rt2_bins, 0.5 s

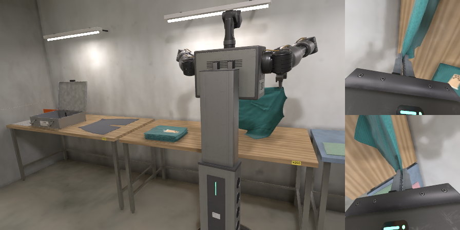R 714 -192 426, 45 -1 -89, 89 -2 45, 4. L 728 421 426, 45 -1 -89, -89 2 -45, 5. Base. Camera -1199 -413 646, 82 53 -23, 54 -84 -6

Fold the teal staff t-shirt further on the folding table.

0 98 129 98 128 134 128 240 98 129 98 128 134 127 255 128 128 128
